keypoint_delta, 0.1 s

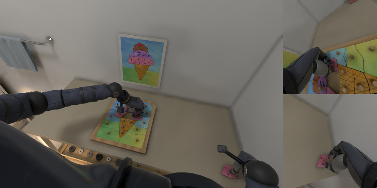R 406 608 213, 1 100 0, 70 -1 71, 11, tips 15 28 125, 15 65 126, 6 43 74, -10 40 66, -21 39 59. L -1 626 490, 1 100 2, -98 1 -18, 2, tips 16 -34 124, 16 -57 125, 6 -44 68, -10 -41 61, -22 -40 55. Base. Camera 656, 2 68 73, 100 -4 0

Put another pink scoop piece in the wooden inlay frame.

R500500500497500497503500503t500500500i500500500m500500500r500500500l500500500 L500500500505500501496500499t501500500i500501500m500500500r500500500l500500500 B500500500
